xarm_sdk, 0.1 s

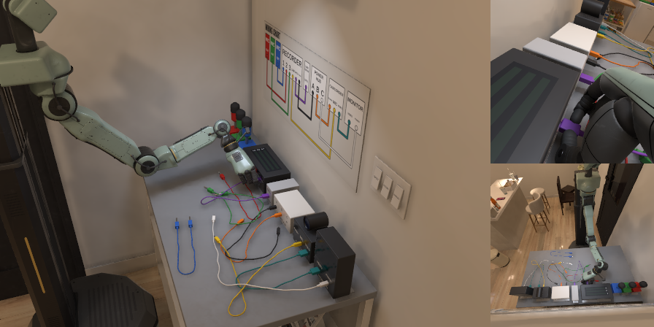R 770 -52 827, 35 -2 -94, -1 -100 2, 4, tips 26 39 129, 24 70 130, 8 54 76, -14 52 67. Base. Camera 241 -1566 1894, 26 81 -52, 95 -32 -1
arm.set_servo_cartesian([769.9, -51.8, 827.1, 178.8, -20.3, 0.0])
arm.set_gripper_position(28)
arm.move_thumb(25.5, 39.0, 128.8)
arm.move_index(24.5, 70.3, 130.3)
arm.move_middle(8.0, 53.6, 76.3)
arm.move_ring(-13.7, 51.6, 67.0)
base.move(0.0, 0.0, 0.0)

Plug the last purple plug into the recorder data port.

arm.set_servo_cartesian([770.0, -51.8, 828.0, 178.8, -20.3, -0.1])
arm.set_gripper_position(0)
arm.move_thumb(25.5, 55.0, 120.8)
arm.move_index(27.9, 54.2, 120.3)
arm.move_middle(8.0, 53.6, 76.2)
arm.move_ring(-13.6, 51.7, 67.0)
base.move(-0.1, 0.0, 0.0)
